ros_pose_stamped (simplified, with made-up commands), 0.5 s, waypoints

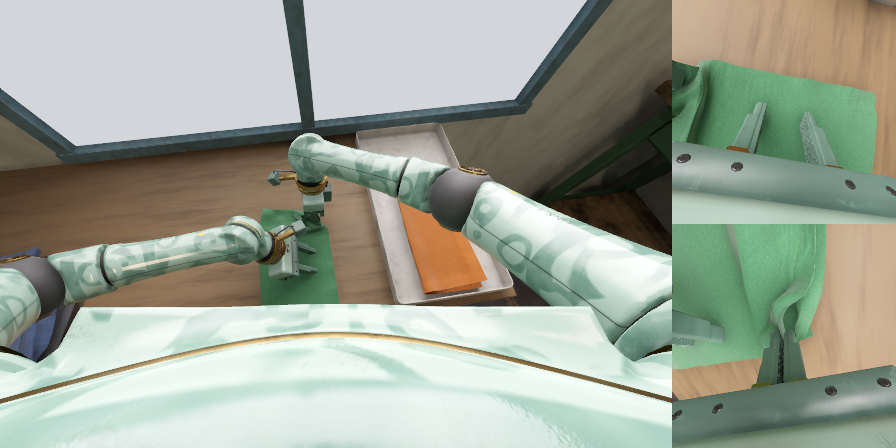R 417 58 813, -17 3 -99, 98 12 -16, 3. L 302 63 797, 7 -57 -82, -99 -12 0, 40. Base. Head 0 64. Camera 111 0 1405, 44 0 -90, 0 -100 0
right_pose: {position: {x: 0.4174, y: 0.0585, z: 0.8134}, orientation: {x: -0.661, y: -0.746, z: 0.045, w: 0.072}}
right_gripper: {position: 0.0026}
left_pose: {position: {x: 0.3023, y: 0.0626, z: 0.7974}, orientation: {x: 0.714, y: -0.633, z: 0.224, w: 0.201}}
left_gripper: {position: 0.0402}
base: {forward: 0.0000, left: 0.0000, turn_left: 0.000}
head: {pan: -0.001, tilt: 1.118}

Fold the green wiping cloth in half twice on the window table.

right_pose: {position: {x: 0.4228, y: 0.0601, z: 0.8034}, orientation: {x: -0.661, y: -0.745, z: 0.053, w: 0.071}}
right_gripper: {position: 0.0000}
left_pose: {position: {x: 0.3018, y: 0.0623, z: 0.7951}, orientation: {x: 0.714, y: -0.633, z: 0.222, w: 0.201}}
base: {forward: 0.0003, left: 0.0000, turn_left: 0.000}
